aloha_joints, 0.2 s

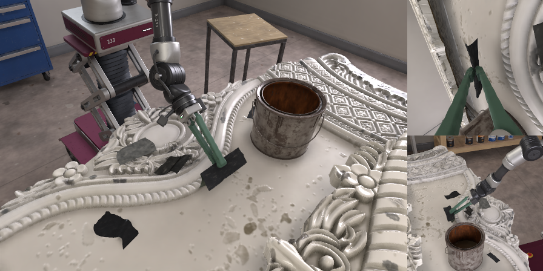R joints 3 65 -15 86 -27 -30 -59, 818 -140 811, 82 -5 -57, -57 2 -82, 1. Torso joints 180. Camera 1153 -535 1370, -52 52 -67, 69 73 3
[0.056, 1.131, -0.262, 1.493, -0.466, -0.520, -1.038, 0.01, 0.180]

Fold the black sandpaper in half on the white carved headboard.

[0.061, 1.267, -0.297, 1.334, -0.367, -0.592, -1.061, 0.00, 0.180]
